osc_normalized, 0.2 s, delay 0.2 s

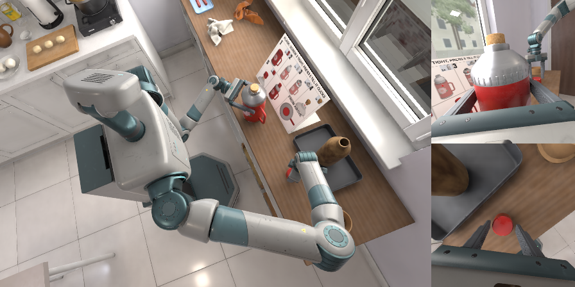R 552 -221 51, 0 0 -100, -77 -64 0, 72. L 533 162 166, 63 -78 0, -78 -63 0, 118. Base. Camera 268 -337 1174, -2 35 -94, 92 -35 -15

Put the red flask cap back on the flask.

[0.008, 0.009, -0.039, 0.000, 0.000, 0.000, -0.12, 0.000, 0.000, 0.000, 0.000, 0.000, 0.000, -0.69, 0.000, 0.000, 0.000]
